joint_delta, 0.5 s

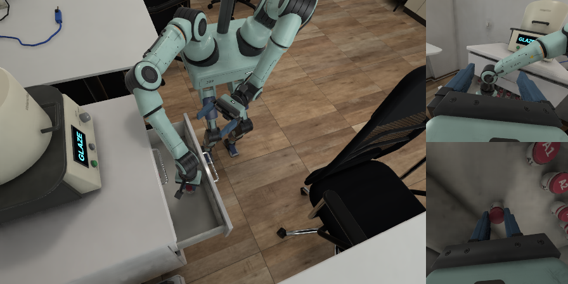R joints 46 66 40 79 104 -49 52, 397 -340 581, 0 0 -100, -48 -88 0, 31. L joints -37 55 -9 121 146 75 -8, 326 -229 883, 44 -90 0, -90 -44 0, 94. Torso joints 280. Camera 742 -414 1496, -48 23 -85, 36 93 5

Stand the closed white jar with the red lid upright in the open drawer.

R497514494487495506498469 L500500500499500500500500
